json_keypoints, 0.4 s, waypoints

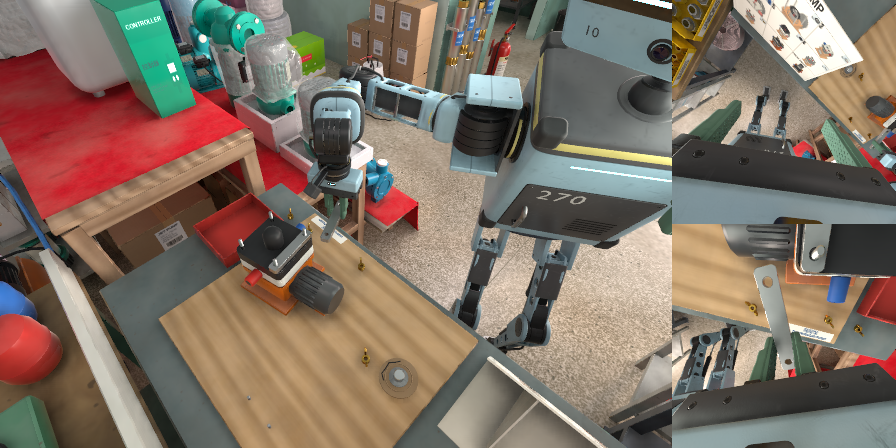R 230 -532 177, 0 0 -100, -4 -100 0, 21. L 432 -20 479, 0 0 -100, 0 -100 0, 110. Base. Camera 782 -348 772, -64 -22 -74, -28 96 -3
{"right": {"points": [230.0, -531.8, 296.6, 231.2, -511.1, 176.6, 229.7, -552.3, 176.5]}, "left": {"points": [432.0, -19.9, 598.9, 431.9, -85.2, 479.1, 431.7, 44.8, 478.8]}, "base": [0.0, 0.0, 0.000]}

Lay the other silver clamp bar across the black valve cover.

{"right": {"points": [260.0, -590.2, 367.3, 261.4, -579.9, 247.4, 258.6, -599.9, 247.3]}, "left": {"points": [431.7, -20.0, 599.2, 431.7, -85.3, 479.4, 431.6, 44.7, 479.1]}, "base": [0.1, -0.1, 0.000]}
